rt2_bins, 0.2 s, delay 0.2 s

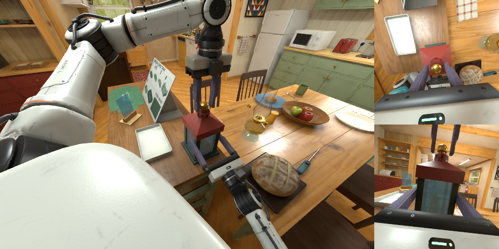R 438 260 110, 33 93 17, 94 -33 0, 112. L 448 287 251, 0 0 -100, 95 -32 0, 52. Base. Head 45 41. Camera 130 59 500, 53 53 -66, 70 -71 0

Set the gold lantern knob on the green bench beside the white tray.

0 128 128 128 128 128 128 46 128 127 132 128 128 128 255 128 128 128 128 128
